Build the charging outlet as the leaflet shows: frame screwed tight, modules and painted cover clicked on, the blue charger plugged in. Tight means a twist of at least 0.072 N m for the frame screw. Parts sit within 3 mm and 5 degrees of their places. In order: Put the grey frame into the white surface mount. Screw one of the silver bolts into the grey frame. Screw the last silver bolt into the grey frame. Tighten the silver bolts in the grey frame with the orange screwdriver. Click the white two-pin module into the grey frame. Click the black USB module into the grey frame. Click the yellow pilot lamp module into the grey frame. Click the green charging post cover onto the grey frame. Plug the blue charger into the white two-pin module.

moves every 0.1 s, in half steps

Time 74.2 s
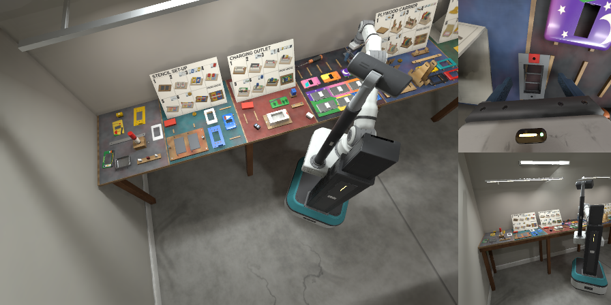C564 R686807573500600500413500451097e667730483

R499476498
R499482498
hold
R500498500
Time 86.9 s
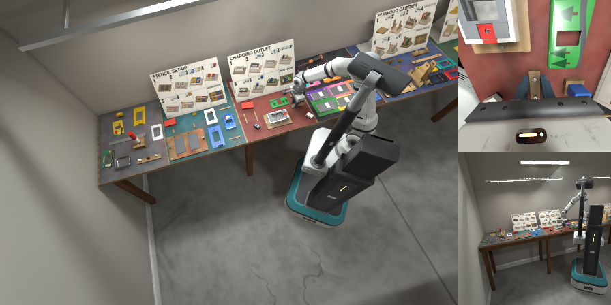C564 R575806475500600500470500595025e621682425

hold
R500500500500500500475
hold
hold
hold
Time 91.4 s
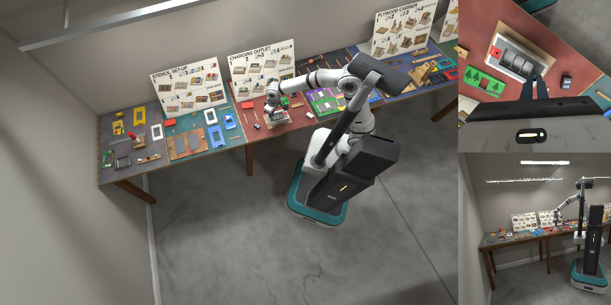C564 R536794448500600500439500421008e607684415

R500506500
hold
hold
hold
R500502500
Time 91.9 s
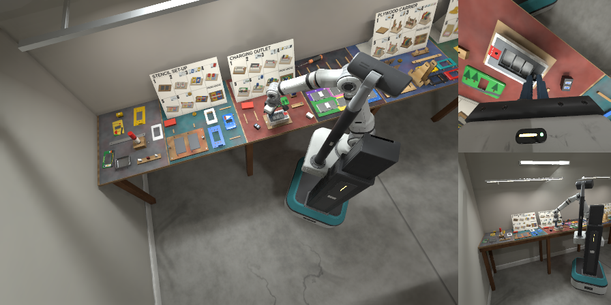C564 R536795448500600500439500421008e606684415

hold
R500504500
hold
R500502500
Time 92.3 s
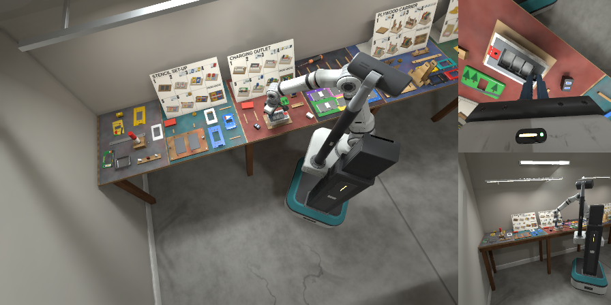C564 R535796448500600500439500421008e606685415

hold
hold
R500506500
R500510500
R500512500
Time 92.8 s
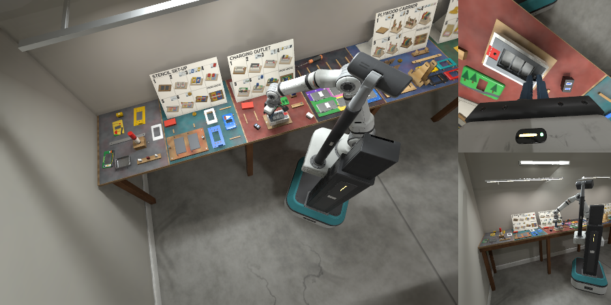C564 R535797448500600500439500421008e605685415

R500510500500508500500
R500508500500546500500
R500504500501588502500
R500500500501614502500
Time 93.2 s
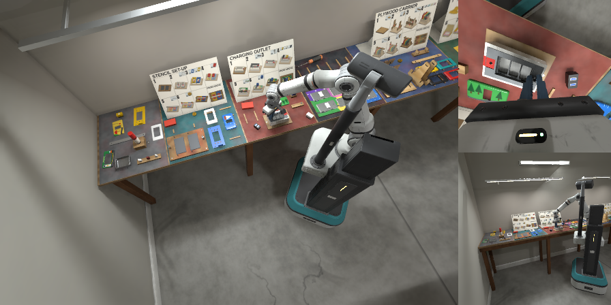C564 R535798448500600500418500442008e605685416

R500500500501620502500
R500500500498620501500
R500500500498620501500
R500500500498620501500
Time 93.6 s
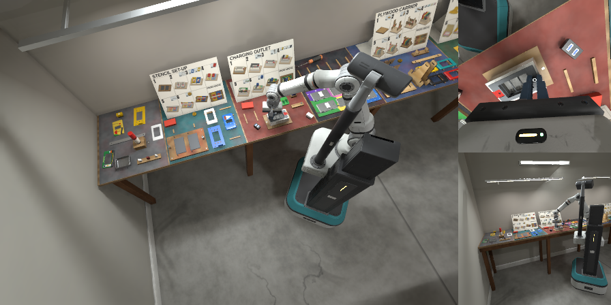C564 R535799448500600500402500521008e605685416

R500500500500622500500
R500500500500622500500
R500500500500620500500
R500500500500620500500
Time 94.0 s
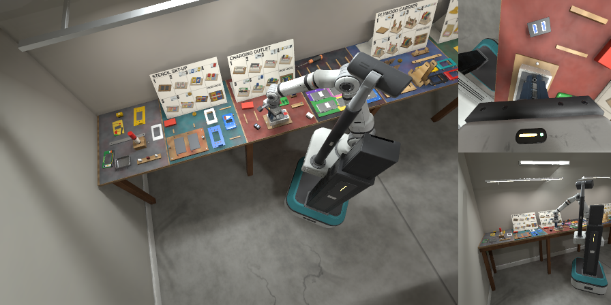C564 R535799448500600500451500587008e605685416

R500500500500620500500
R500500500501622502500
R500500500501622502500
R500498500501620502500
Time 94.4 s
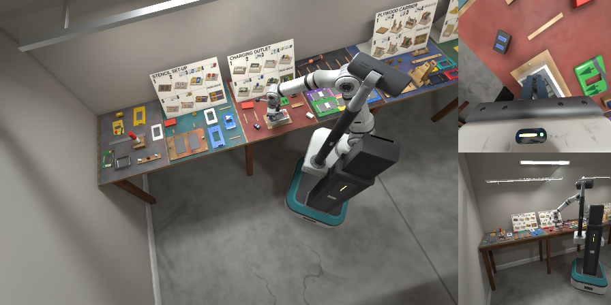C564 R535799448500600500532500595008e605685416

R500498500498620501500
R500498500498620501500
R500498500498620501500
R500498500500620500500
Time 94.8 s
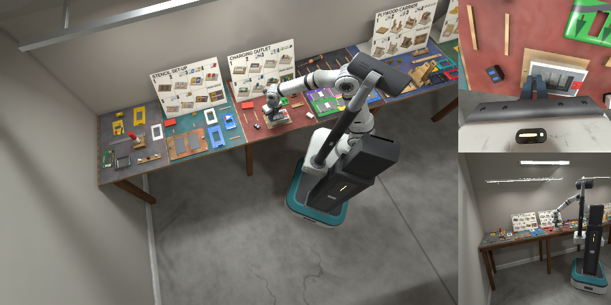C564 R535799448500600500591500541008e605685416

R500498500501622502500
R500498500501622502500
R500498500501620502500
R500498500498620501500
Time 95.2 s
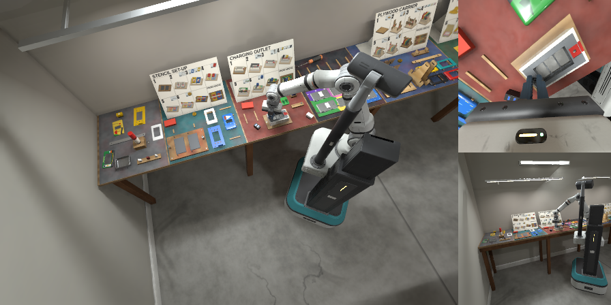C564 R535799448500600500591500459008e605685416

R500498500499622503500
R500498500501622502500
R500498500500620500500
R500498500500620500500
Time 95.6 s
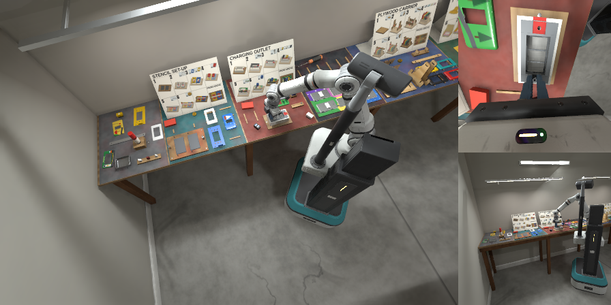C564 R535799448500600500531500405008e605685416

R500498500500614500514
R500498500501576502505
R500498500501534502500
hold
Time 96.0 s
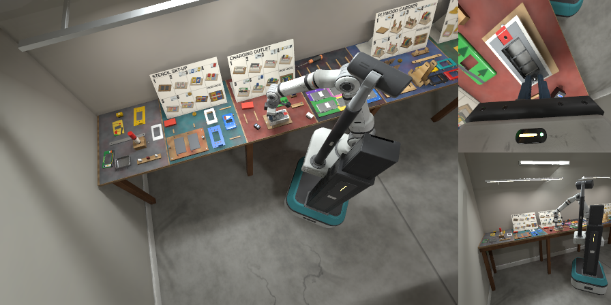C564 R535798448500600500477500403013e605685416

hold
hold
R500500500499452498500
R500500500499406498500
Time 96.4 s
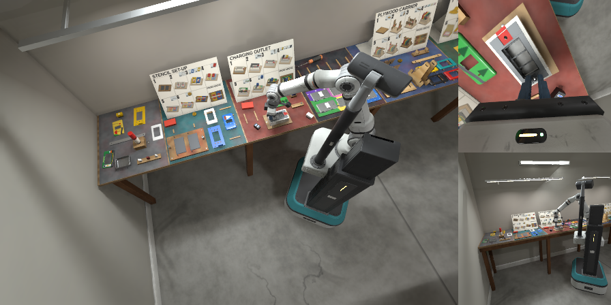C564 R535798448500600500486500401013e605685416

R500500500500380500500
R500500500500380500500
R500500500500380500500
R500500500500380500500
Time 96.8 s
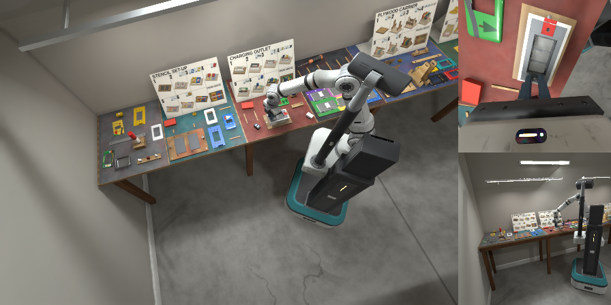C564 R535799448500600500564500423013e605685416

R500500500500378500500
R502498499502378499500
R500500500502380499500
R500500500500380500500
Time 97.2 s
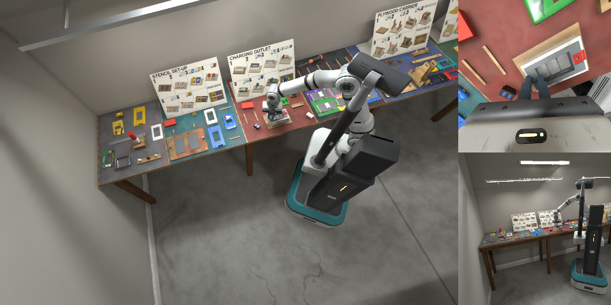C564 R535798448500600501600500496013e605685415

R500500500499380498500
R500500500499380498500
R500500500502378499500
R500500500500378500500
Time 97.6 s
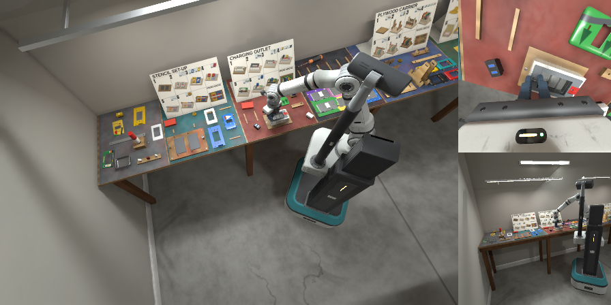C564 R535799448500600500570500571013e605685416

R500500500500380500500
R500500500500380500500
R500500500502380499500
R502498499502380499500
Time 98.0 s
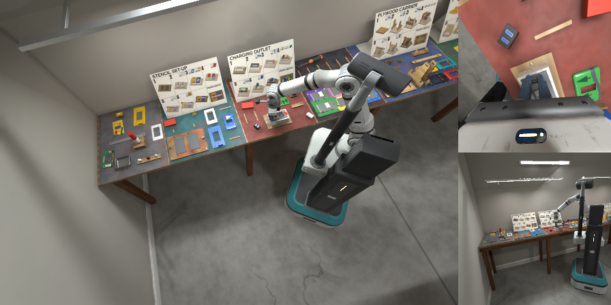C564 R535799448500600500494500600013e605685416

R500498500502378499500
R500500500499378498500
R500500500499380498500
R500500500500380500500
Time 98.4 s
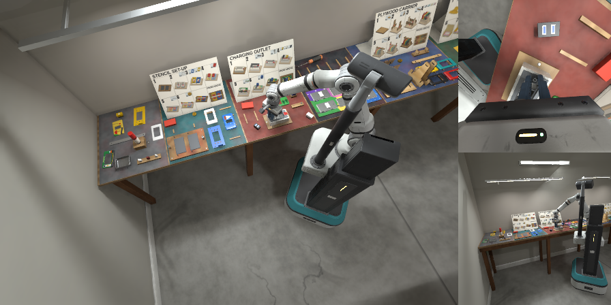C564 R535799448500600500422501562013e605685416

R500498500501380502500
R500500500500380500500
R500500500502378499500
R500500500502378499500
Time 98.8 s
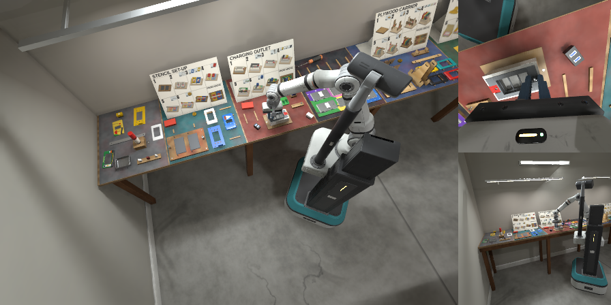C564 R535799448500600500401500484013e605685416

R500500500500380500500
R500500500499388498500
R501500502500426500500
R500498500500468500500
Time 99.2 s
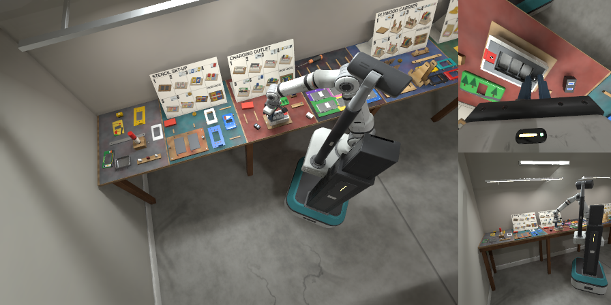C564 R535799448500600500437500422013e605685416

hold
R500500500
hold
R500500500500500500487
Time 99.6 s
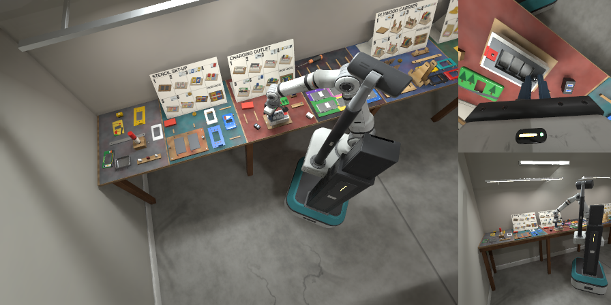C564 R535798448500600500439500421013e605685416

hold
hold
hold
hold
hold
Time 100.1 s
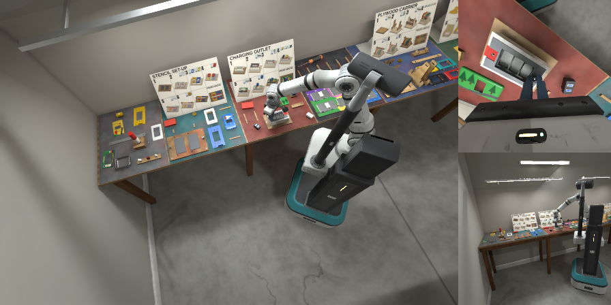C564 R535799448500600500439500421008e605685416

R500500500500526500500
R500500500501570502500
R500500500501606502500
R500500500500618500500
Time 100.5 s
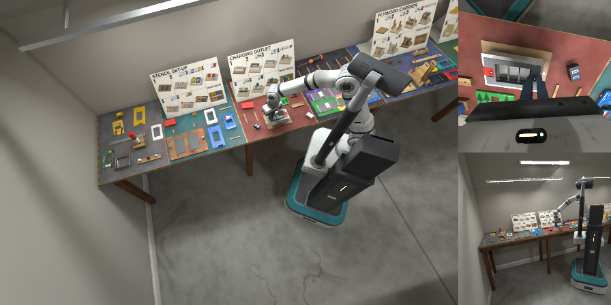C564 R535799448500600500408500461008e605685416

R500500500498620501500
R500500500500620500500
R500500500500620500500
R500500500500620500500
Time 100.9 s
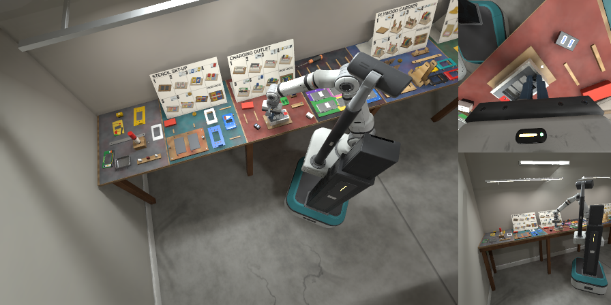C564 R535799448500600500409500541008e605685416

R500498500501622502500
R500498500501622502500
R500498500501620502500
R500498500498620501500
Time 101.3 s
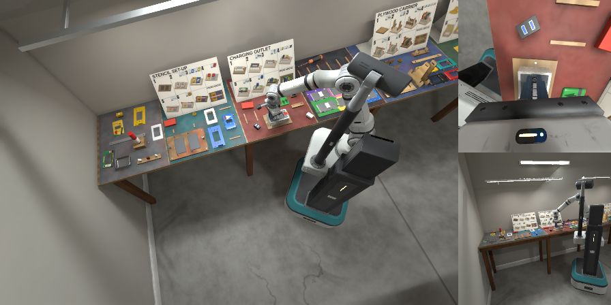C564 R535799448500600501470499595008e605685416

R500498500498620501500
R500498500498622501500
R500498500500622500500
R500498500500622500500
